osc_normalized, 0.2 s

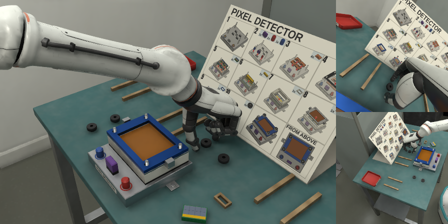R 650 -144 22, 0 0 -100, 97 -24 0, 24, tips 22 36 176, 21 101 178, 9 61 105, -14 57 93, -30 56 84. Base. Camera 68 -517 611, 61 52 -59, 64 -77 -2

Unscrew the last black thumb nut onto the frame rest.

[-0.002, 0.001, 0.059, 0.000, 0.000, 0.000, 0.66, 0.000, 0.000, 0.000, 0.001, -0.008, 0.000, 0.000, 0.000, 0.000, 0.000, 0.000, 0.000, -0.002, -0.007, 0.004, 0.000, 0.000, 0.000]
